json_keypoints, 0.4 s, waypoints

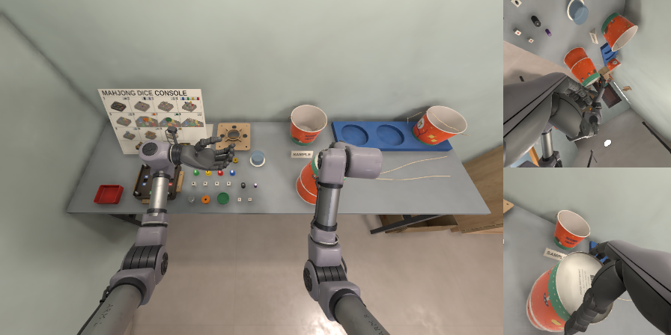R 547 -279 1011, 0 0 -100, 95 -32 0, 96, tips 15 -23 118, 27 113 119, 5 115 120, -16 109 120, -40 103 103. L 550 81 1129, 0 -80 60, 1 60 80, 38, tips 15 -21 124, 23 -74 126, 5 -73 125, -13 -74 122, -34 -74 109. Base. Head 0 62. Camera 224 0 1596, 47 0 -88, 0 -100 0
{"right": {"points": [547.3, -279.0, 1131.2, 492.3, -260.4, 1011.2, 602.1, -297.9, 1011.2], "thumb": [14.9, -22.6, 118.3], "index": [26.8, 112.8, 119.2], "middle": [5.0, 114.7, 119.8], "ring": [-16.4, 109.4, 120.0], "little": [-39.9, 102.7, 102.7]}, "left": {"points": [550.0, 177.4, 1056.9, 550.3, 98.5, 1151.7, 550.0, 64.1, 1105.6], "thumb": [15.4, -20.7, 124.2], "index": [22.9, -73.6, 125.6], "middle": [5.0, -73.0, 125.1], "ring": [-13.2, -73.8, 121.9], "little": [-33.8, -74.2, 109.1]}, "base": [0.0, 0.0, 0.000], "head": [0.001, 1.083]}

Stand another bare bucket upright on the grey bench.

{"right": {"points": [548.0, -279.0, 1207.3, 492.7, -260.4, 1087.4, 602.4, -297.8, 1087.1], "thumb": [14.1, -20.6, 119.1], "index": [28.9, 110.7, 120.0], "middle": [5.0, 112.9, 120.3], "ring": [-17.6, 107.7, 121.0], "little": [-40.2, 105.2, 100.8]}, "left": {"points": [550.1, 177.4, 1057.0, 550.4, 98.3, 1151.7, 550.0, 64.1, 1105.8], "thumb": [15.4, -20.5, 124.2], "index": [22.5, -73.6, 125.5], "ring": [-12.8, -73.8, 121.8], "little": [-33.9, -74.3, 109.1]}, "base": [0.0, -0.1, 0.000]}
